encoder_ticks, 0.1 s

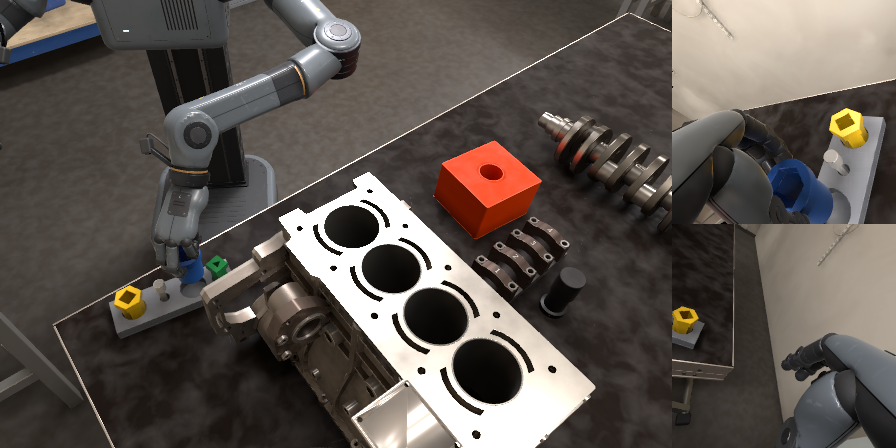R joints 28 55 -10 129 47 -98 44, 543 -251 947, 0 0 -100, 100 0 0, 96, tips 17 -13 122, 29 106 123, 6 107 125, -18 107 121. L joints 65 49 -66 98 50 -62 51, 666 73 836, 0 1 -100, -96 29 0, 50, tips 16 -13 124, 27 -79 125, 6 -79 125, -13 -40 61. Torso joints 522. Camera 1214 274 1568, -63 8 -77, 10 100 3
2365,2671,1932,3517,2586,928,2547,96,17,-13,122,29,106,123,6,107,125,-18,107,121,2789,2609,1297,3168,2622,1339,2633,50,16,-13,124,27,-79,125,6,-79,125,-13,-40,61,522

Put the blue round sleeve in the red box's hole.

2367,2671,1931,3517,2587,927,2548,96,17,-13,122,29,106,124,6,107,125,-18,107,121,2805,2673,1335,3225,2665,1288,2645,35,19,-40,119,26,-64,123,6,-66,122,-13,-41,58,521
